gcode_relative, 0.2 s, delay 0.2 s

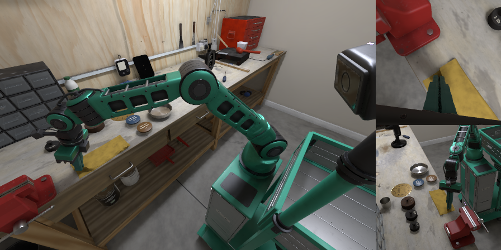R 771 586 28, 19 24 -95, 76 -64 -1, 2. Camera 217 508 556, 52 -54 -67, -72 -69 0

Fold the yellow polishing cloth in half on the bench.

G91 G1 X0.0 Y0.0 Z0.0 A0.0 B0.0 C0.0 S21.0
